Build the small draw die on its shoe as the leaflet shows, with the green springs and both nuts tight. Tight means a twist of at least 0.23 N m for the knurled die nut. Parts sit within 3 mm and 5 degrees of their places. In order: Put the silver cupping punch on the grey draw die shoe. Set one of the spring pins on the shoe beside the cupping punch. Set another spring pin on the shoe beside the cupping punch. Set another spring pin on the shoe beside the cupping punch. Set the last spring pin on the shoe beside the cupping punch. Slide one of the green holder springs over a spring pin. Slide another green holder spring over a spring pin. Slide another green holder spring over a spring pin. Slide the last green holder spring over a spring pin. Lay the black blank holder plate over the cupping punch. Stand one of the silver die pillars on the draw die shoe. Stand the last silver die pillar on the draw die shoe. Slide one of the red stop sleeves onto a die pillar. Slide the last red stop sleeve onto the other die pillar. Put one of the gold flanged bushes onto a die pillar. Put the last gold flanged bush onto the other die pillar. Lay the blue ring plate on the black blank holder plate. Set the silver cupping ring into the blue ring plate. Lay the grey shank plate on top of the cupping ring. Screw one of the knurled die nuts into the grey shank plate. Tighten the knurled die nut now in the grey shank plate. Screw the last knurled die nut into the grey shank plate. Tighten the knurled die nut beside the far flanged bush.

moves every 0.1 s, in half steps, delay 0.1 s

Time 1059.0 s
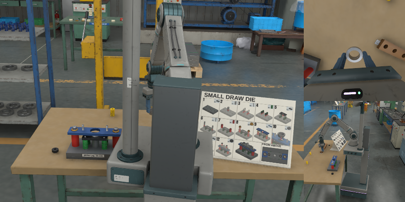C522 R498672643501600500582499558052e513544593

R393472414498456500500
R391468414500456500500
R392468418500456500500
R392470418498456500500
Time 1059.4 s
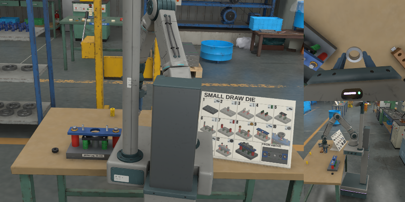C522 R475666625501600501559499581052e504537583

R394474416498456500500
R395478413500456500500
R401484411500456500500
R409488412500458500500
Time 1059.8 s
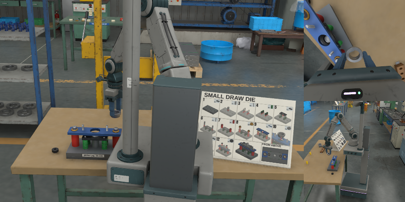C522 R456662609501600501533499594052e497534576

R424496421498464500500
R437506432498470502500
R455520450500476502500
R473528468500482500500
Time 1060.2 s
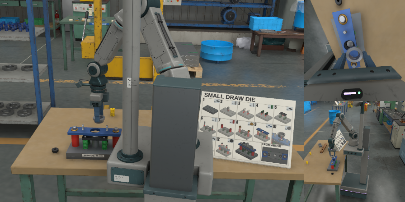C522 R440663592501600501507499600052e488535570

R486526483500490500500
R493518495
R500510500
hold
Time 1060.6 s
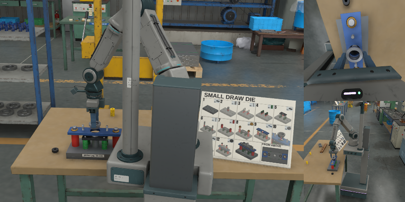C522 R439667590501600501502499600052e484537571

hold
hold
R500504500
R498510500
R498512500
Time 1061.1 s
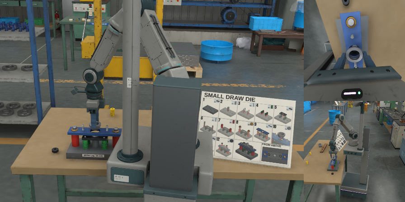C522 R439668590501600501502499600052e483538572

R500510500
R502508500
R502510500
R500512500
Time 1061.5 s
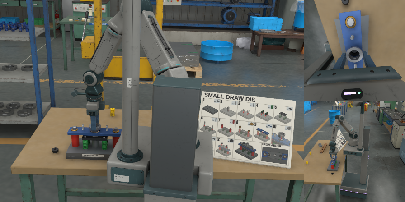C522 R439670591501600501502499600052e482539573

R500512500
R500510502
R500508502
hold
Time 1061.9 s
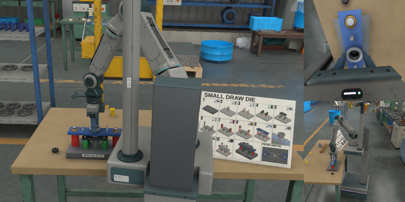C522 R438673591501600500502500600052e481541574

hold
R500500500
hold
R500500500500500500514
R500500500500498500511
